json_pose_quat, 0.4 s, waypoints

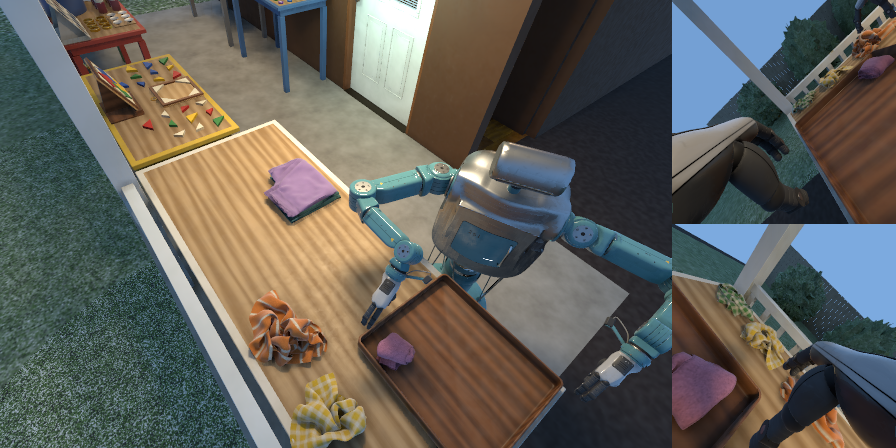R 618 -220 954, 15 -3 -99, 97 -20 15, 96, tips 15 -8 124, 21 102 125, 4 102 125. L 532 367 972, 27 -12 -96, -88 38 -29, 54, tips 15 -12 125, 21 -81 125, 4 -81 125. Base. Camera 1120 -132 1970, -57 -29 -77, -49 87 4
{"right": {"position": [0.618, -0.220, 0.954], "rotation": [0.059, 0.773, 0.630, 0.047], "gripper": 0.096, "thumb": [0.015, -0.008, 0.124], "index": [0.021, 0.102, 0.125], "middle": [0.004, 0.102, 0.125]}, "left": {"position": [0.532, 0.367, 0.972], "rotation": [0.082, -0.543, 0.827, -0.124], "gripper": 0.054, "thumb": [0.015, -0.012, 0.125], "index": [0.021, -0.081, 0.125], "middle": [0.004, -0.081, 0.125]}, "base": [0.000, 0.000, 0.000]}

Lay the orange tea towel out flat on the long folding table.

{"right": {"position": [0.612, -0.262, 0.960], "rotation": [0.063, 0.767, 0.637, 0.049], "gripper": 0.071, "thumb": [0.015, 0.005, 0.124], "index": [0.021, 0.090, 0.126], "middle": [0.004, 0.088, 0.125]}, "left": {"position": [0.532, 0.367, 0.971], "gripper": 0.055, "index": [0.021, -0.082, 0.125]}}
